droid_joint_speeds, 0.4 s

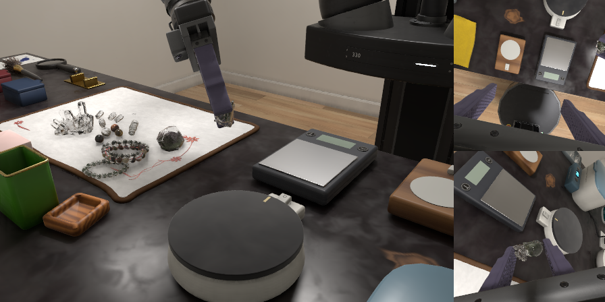R joints 46 48 51 104 -28 28 -125, 590 -87 87, 30 61 -73, 60 47 64, 47. L joints -47 14 -27 102 -13 74 25, 450 106 266, 0 0 -100, 0 -100 0, 110. Torso joints 505. Camera 984 264 292, -67 -59 -45, -65 76 -3

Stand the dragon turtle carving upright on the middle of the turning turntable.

[-0.10, 0.31, 0.05, -0.04, -0.64, -0.53, -0.81, 0.65, 0.00, 0.00, 0.00, 0.00, 0.00, 0.00, 0.00, 0.00, 0.000]
